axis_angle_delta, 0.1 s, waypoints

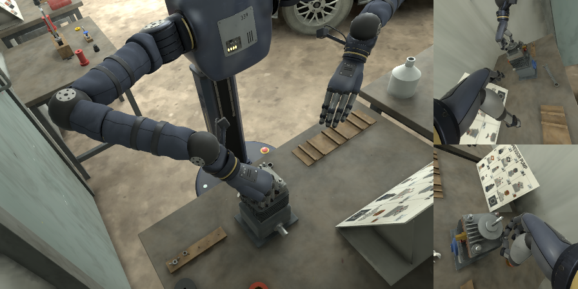R 524 -235 202, 0 1 -100, 71 71 0, 1, tips 16 35 106, 21 57 109, 6 45 70, -10 41 62, -22 41 56. L 440 75 247, 3 -19 -98, -47 87 -18, 96, tips 15 14 122, 21 -109 123, 4 -109 124, -13 -109 121, -28 -107 100. Base. Camera 896 -456 894, -63 25 -74, 52 84 -16

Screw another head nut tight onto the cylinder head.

right position: -0.1 0.0 0.0; rotation: 0.91 0.40 -0.13 0.2; gripper: 0.0; thumb: 0.5 0.2 -0.2; index: -0.2 -0.2 -0.1; middle: 0.0 0.0 0.0; ring: 0.0 0.0 0.0; little: 0.0 0.0 0.0
left position: 0.0 0.1 0.0; rotation: 0.64 0.30 0.71 0.3; thumb: 0.0 0.0 0.0; index: 0.0 0.0 0.0; ring: 0.0 0.0 0.0; little: 0.0 -0.1 0.0
base: -0.1 0.0 0.0
